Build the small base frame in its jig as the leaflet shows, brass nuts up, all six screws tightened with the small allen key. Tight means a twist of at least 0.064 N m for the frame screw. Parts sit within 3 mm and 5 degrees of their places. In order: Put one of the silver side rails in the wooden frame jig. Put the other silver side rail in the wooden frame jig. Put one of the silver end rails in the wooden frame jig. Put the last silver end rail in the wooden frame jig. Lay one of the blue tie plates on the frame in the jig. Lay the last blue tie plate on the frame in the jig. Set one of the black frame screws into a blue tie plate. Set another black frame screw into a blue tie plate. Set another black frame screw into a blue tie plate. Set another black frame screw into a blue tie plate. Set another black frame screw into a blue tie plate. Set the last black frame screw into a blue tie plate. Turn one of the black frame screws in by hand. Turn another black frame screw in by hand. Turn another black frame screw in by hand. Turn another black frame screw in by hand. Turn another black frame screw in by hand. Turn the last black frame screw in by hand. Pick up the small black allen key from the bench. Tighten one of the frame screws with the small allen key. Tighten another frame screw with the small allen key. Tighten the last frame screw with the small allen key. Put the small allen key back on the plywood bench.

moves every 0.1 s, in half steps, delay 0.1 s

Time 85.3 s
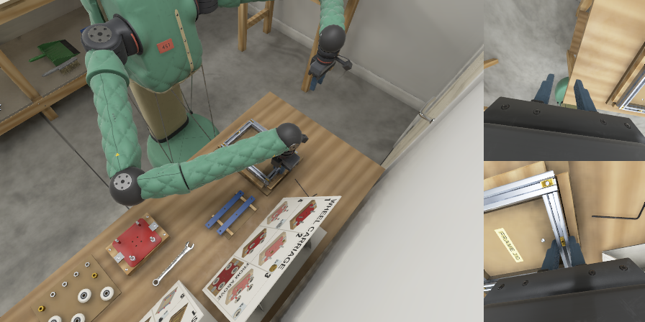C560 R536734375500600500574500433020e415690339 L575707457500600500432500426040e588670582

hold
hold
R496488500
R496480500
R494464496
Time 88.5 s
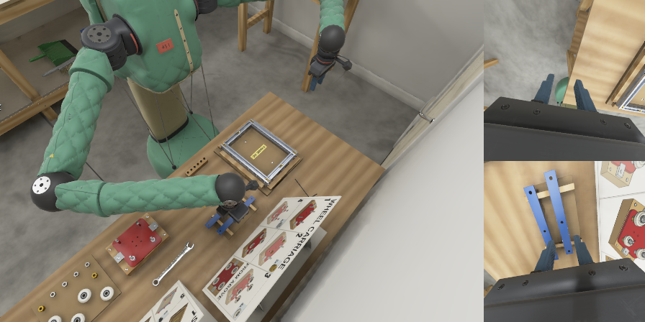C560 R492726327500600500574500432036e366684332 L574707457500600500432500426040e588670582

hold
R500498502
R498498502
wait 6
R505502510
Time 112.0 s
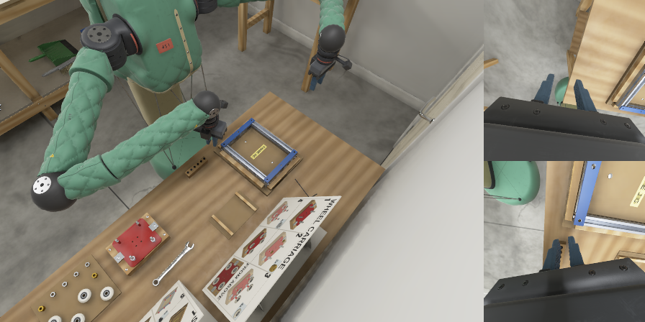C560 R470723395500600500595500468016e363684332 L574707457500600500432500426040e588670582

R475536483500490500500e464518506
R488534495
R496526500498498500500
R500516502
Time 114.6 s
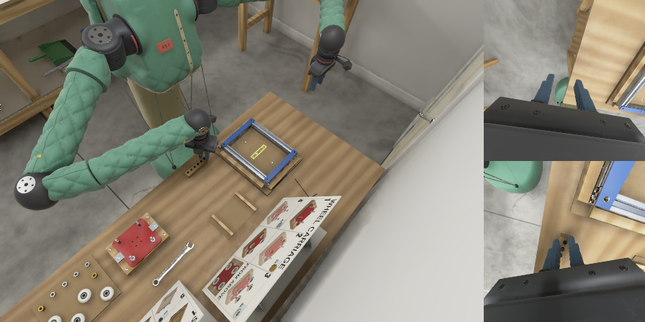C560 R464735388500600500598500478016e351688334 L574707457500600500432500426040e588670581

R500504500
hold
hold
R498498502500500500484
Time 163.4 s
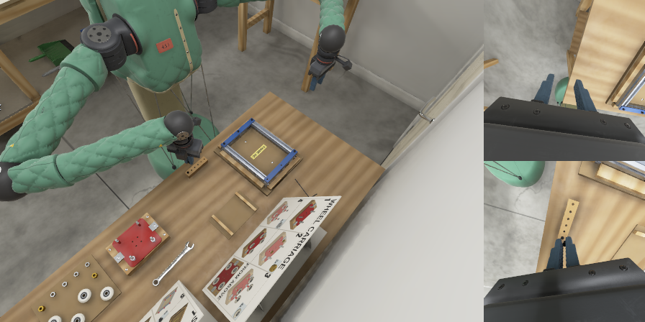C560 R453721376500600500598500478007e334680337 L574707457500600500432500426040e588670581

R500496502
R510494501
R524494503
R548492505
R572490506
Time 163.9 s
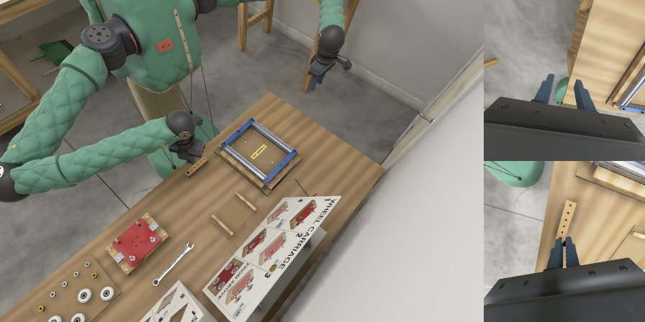C560 R455721376500600501598500478007e337680336 L574707457500600500432500426040e588670581

R594486505
R606484506
R608484506
R611484508e624504493
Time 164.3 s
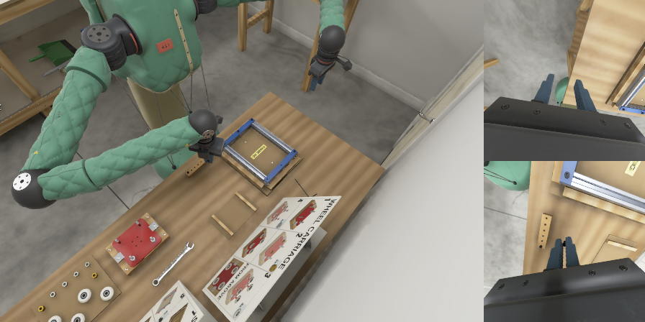C560 R474719376500600501598501478007e357682332 L575707457500600500432500426040e588670581

R608488506e620498500
R610492506
R608500504
R608504504
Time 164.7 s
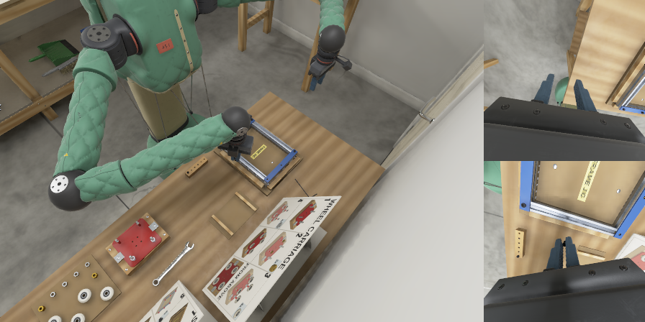C560 R498717377499600501598501478007e382682332 L574707457500600500432500426040e588670582

R608508504
R604508504
R598508503498500498500
R588508501
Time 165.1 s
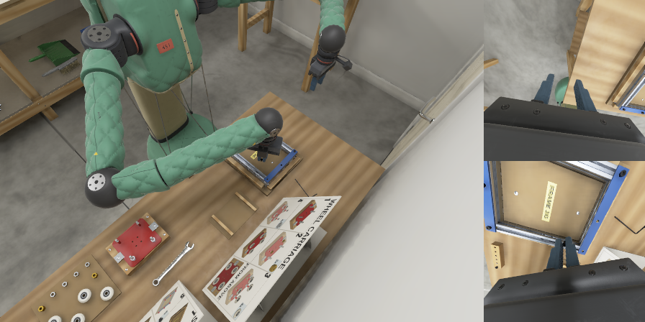C560 R521719378499600501598501478007e404683335 L575707457499600500432500426040e588670582

R570508502e569502522
R546508502
R520506499
R504506500
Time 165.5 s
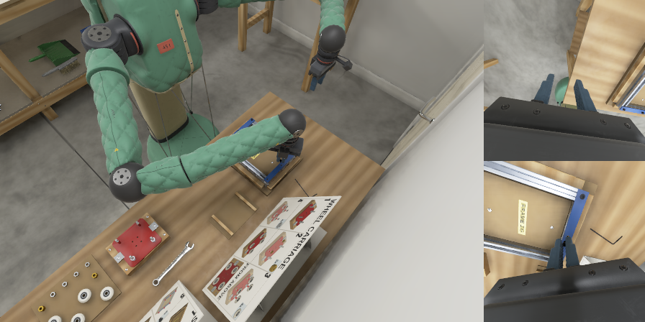C560 R537721378499600500598500478007e418683339 L575707457499600500432500426040e588670582

hold
R496502498
R498500500
hold
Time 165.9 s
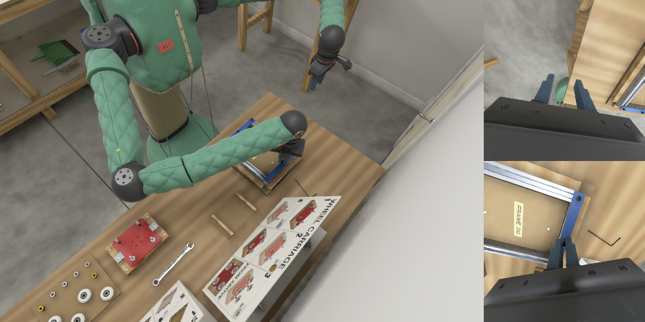C560 R538722378500600500598500478007e418684339 L574707457500600500432500426040e588670582

hold
hold
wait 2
R496496498
R494496496
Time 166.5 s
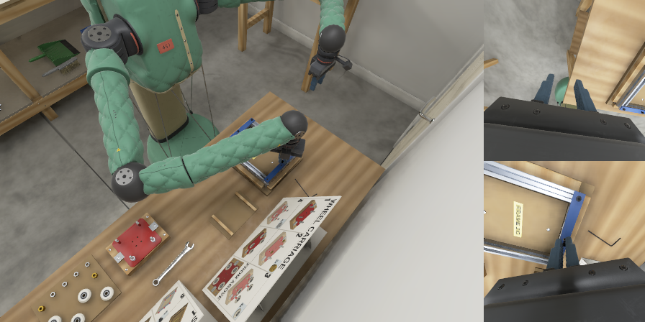C560 R538723378500600500598500478007e419684339 L575707457500600500432500426040e588670582

hold
R496498500
hold
hold
hold
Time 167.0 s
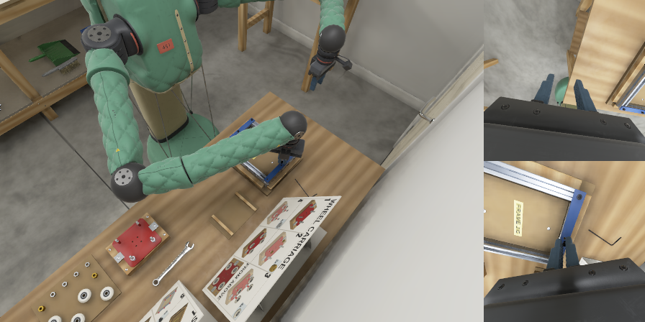C560 R537723378500600500598500478007e418684339 L575707457499600500432500426040e588670582

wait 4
R498502498
R498508498
R496510498
R496510500
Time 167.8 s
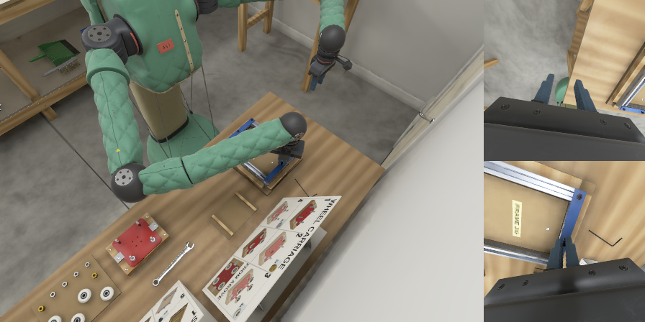C560 R537724378500600500598500478007e418685339 L575707457499600500432500426040e588670582

R498508500
R498506500
R498504500
R498504500
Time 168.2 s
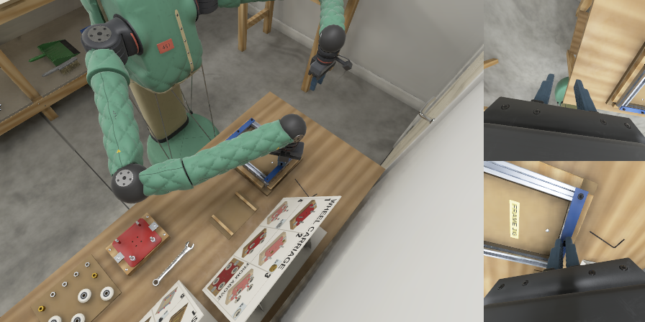C560 R537726378500600500598500478007e418686339 L575707457499600500432500426040e588670582

R498504500
R496502500
R496500500
hold
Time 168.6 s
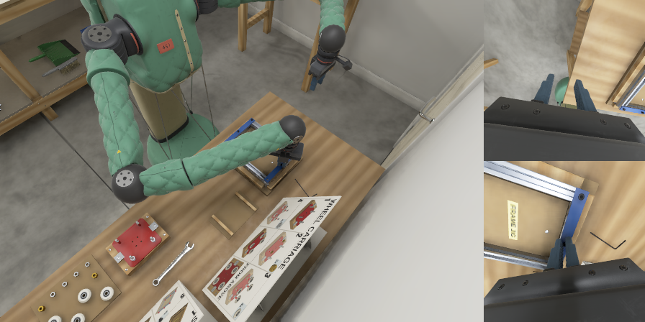C560 R537727378500600500598500478007e418686339 L575707458499600500432500426040e588670582

hold
R496498500500500500514
R496498500500500500509
hold
R498496500
hold
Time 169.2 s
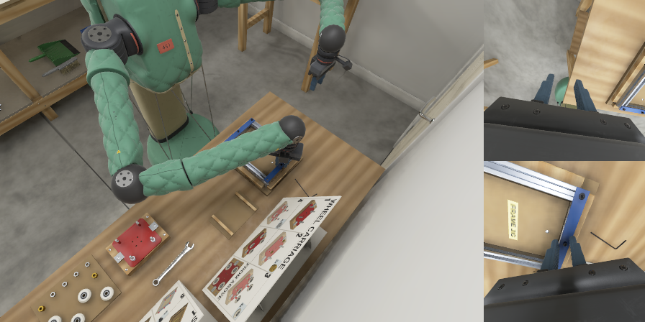C560 R537728378500600500598500478020e417687339 L575707457500600500432500426040e588670582

hold
R498496500
R498492500
R494486500
R490480501
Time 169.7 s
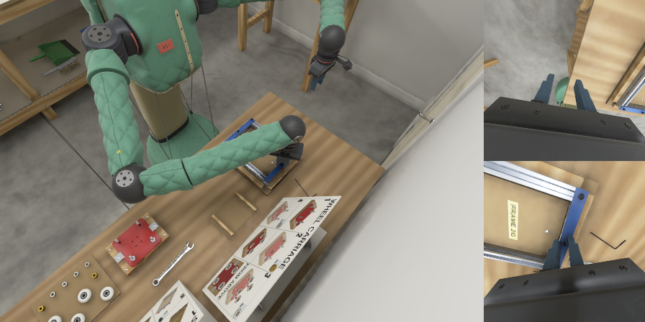C560 R537727378500600500598500478016e418686339 L575707457499600500432500426040e588670582

R476476497
R456474496
R432478496
R411482493e431496480
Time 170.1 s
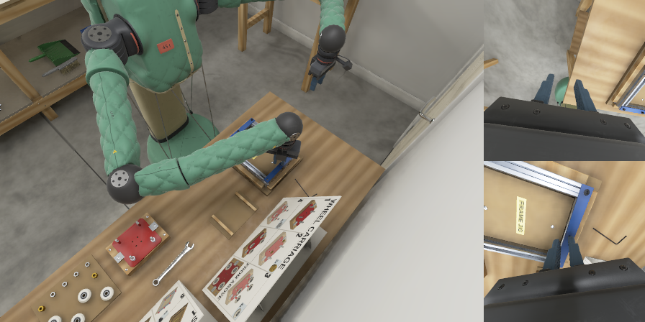C560 R533723377500600500598500478016e414685338 L575707457499600500432500426040e588670582

R399484491
R391484492
R392486494
R392488494
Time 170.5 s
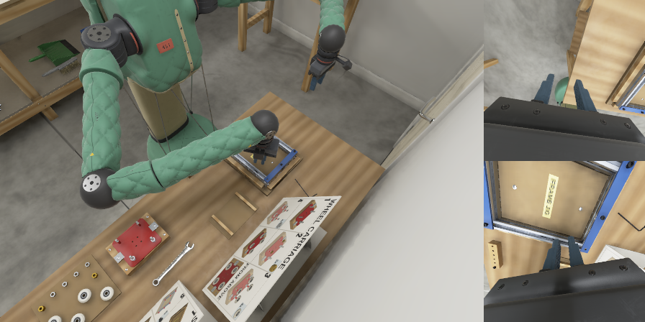C560 R513720376501600500598499478016e396684333 L574707457500600500432500426040e588670582

R392492494
R393496492
R393500492e404496499
R394506494e402492503
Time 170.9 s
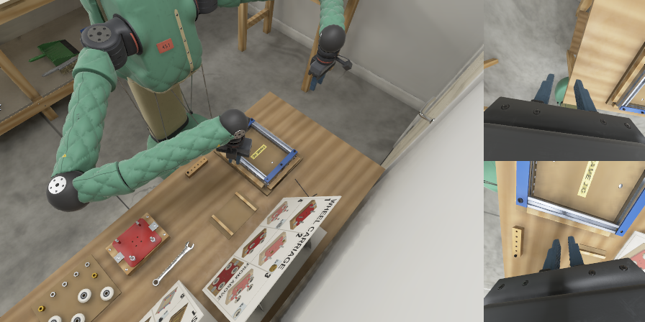C560 R491718375501600500598499478016e374683331 L575707457499600500432500426040e588670582

R392510494
R392510494
R398512494
R403516493
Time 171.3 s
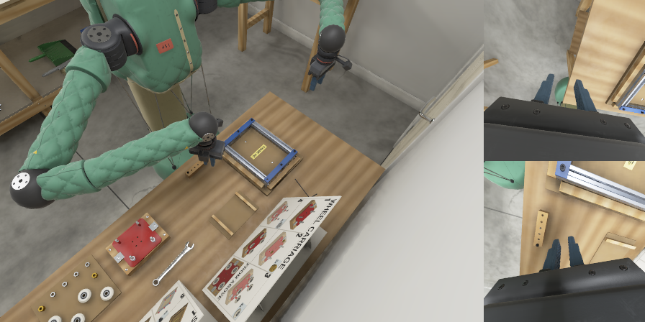C560 R469721373501600500598499478016e350681333 L574707457500600500432500426040e588670582

R418524494
R440532497
R464538500
R484536501
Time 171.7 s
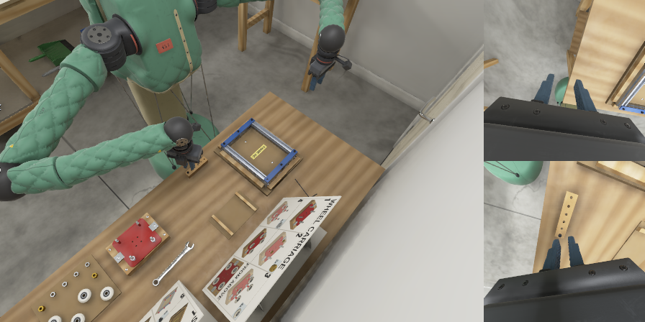C560 R452726372501600500598499478016e331681338 L574707457500600500432500426040e588670582

R496528502
R500516502
R498508502
R498504502
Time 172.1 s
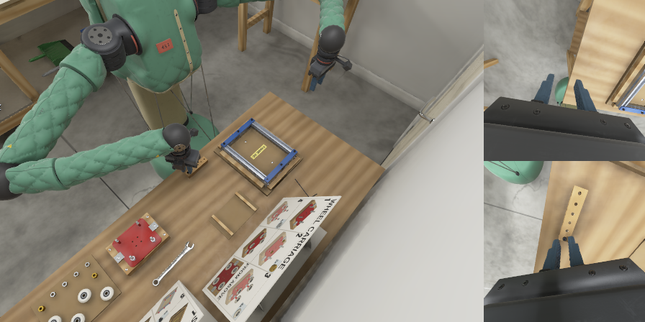C560 R450733372500600500598500478016e328683339 L574707457500600500432500426040e588670581

hold
hold
hold
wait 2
R502498504
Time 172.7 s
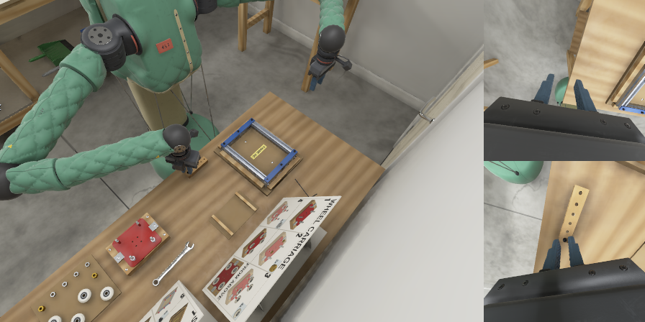C560 R450733372500600500598500478016e328683339 L574707457500600500432500426040e588670581

hold
hold
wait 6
R498500504
R498504504
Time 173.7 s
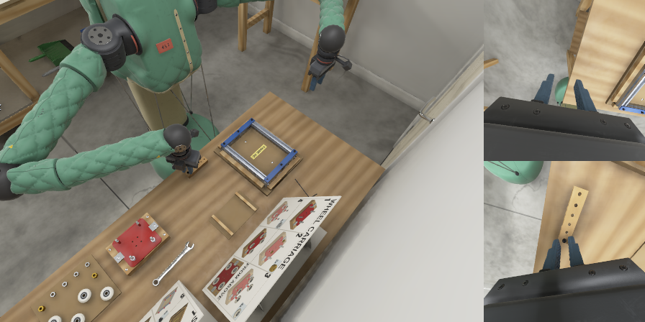C560 R450734372500600500598500478016e328683339 L574707457500600500432500426040e588670581

R500508504
R500508502
R500506502
R498504502
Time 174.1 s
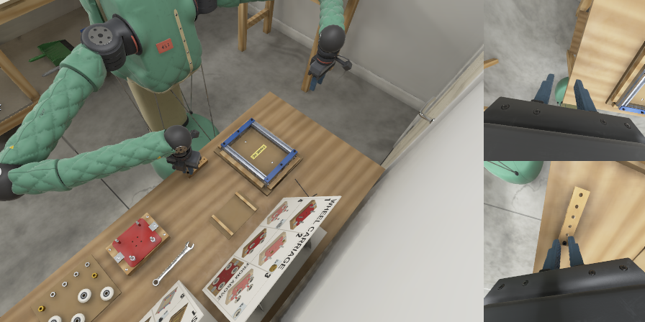C560 R450736373500600500598500478016e328684339 L574707457500600500432500426040e588670581

hold
hold
R500496502500500500484
hold
hold
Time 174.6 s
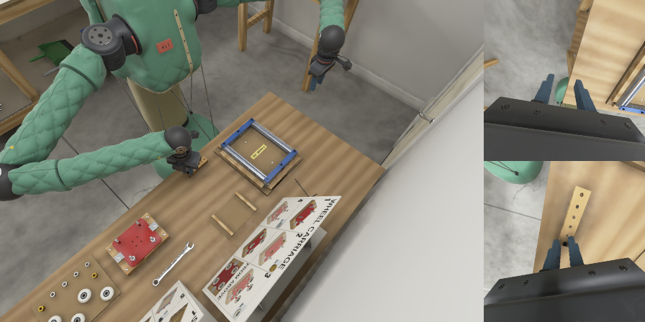C560 R450736373500600500598500478016e328684339 L574707457500600500432500426040e588670581

hold
hold
hold
R498484502
R498468502
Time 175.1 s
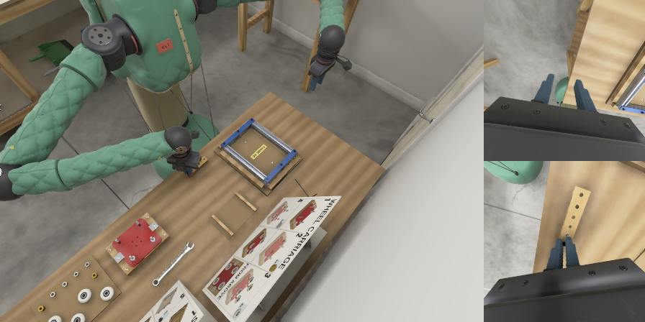C560 R450736373500600500598500478007e328684339 L574707457500600500432500426040e588670581

R500446502e510482493
R500432502
R500438502
R498456502
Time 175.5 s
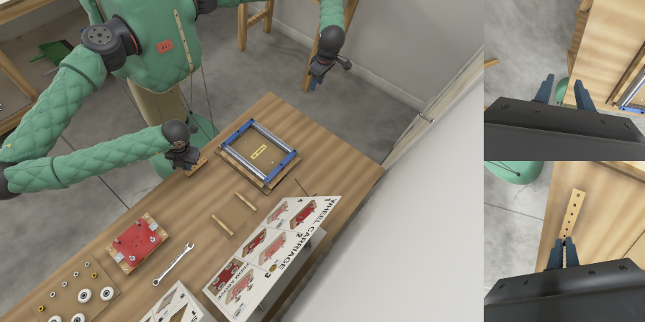C560 R450727373500600500598500478007e329681339 L574707457500600500432500426040e588671581

R498478502
hold
hold
R512496499
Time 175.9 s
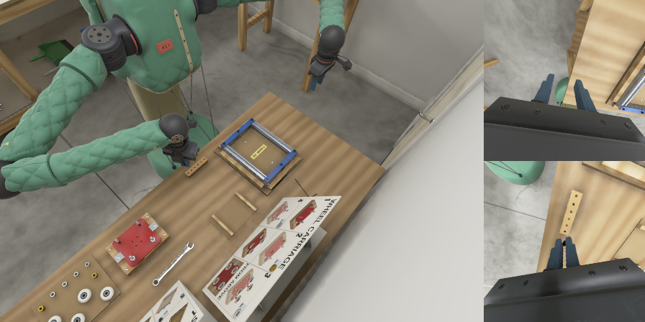C560 R450721373500600500598500478007e329679338 L574707457500600500432500426040e588671581

R526494499
R552490497
R574488494
R594486491
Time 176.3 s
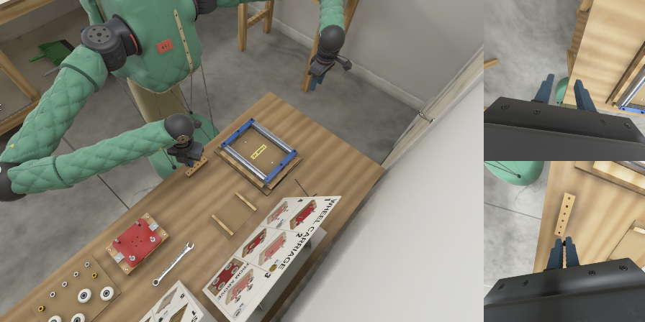C560 R456720372500600500598500478007e336680336 L574707457500600500432500426040e588671581

R604484488e615506480
R612484488e621506483
R612488490e622506489
R612494490e620510496
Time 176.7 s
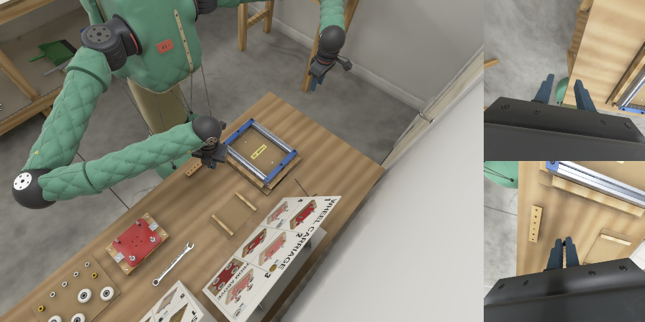C560 R477718369499600501598501478007e358681332 L574707457500600500432500426040e588670581

R612498488e614510500
R612504488e616508506
R610508488e613508510
R604508488
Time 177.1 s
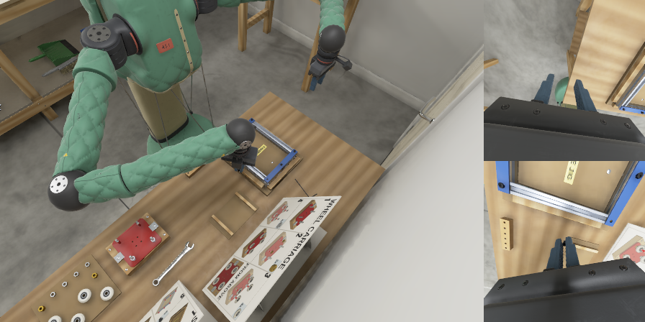C560 R501718366499600501598501478007e381682332 L574707457500600500432500426040e588670582

R592508489
R570510490
R548508493
R522506497
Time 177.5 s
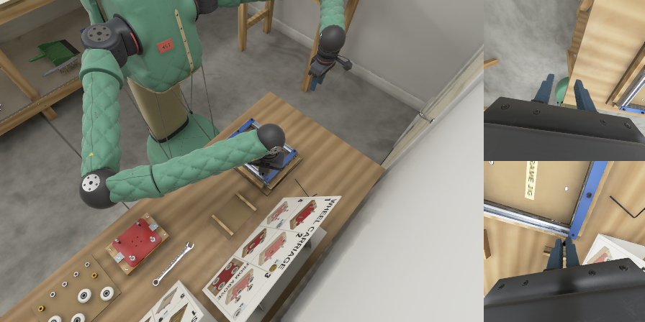C560 R521720364499600500598501478007e399683334 L575707457499600500432500426040e588670582

R506506498
hold
R496502500
hold
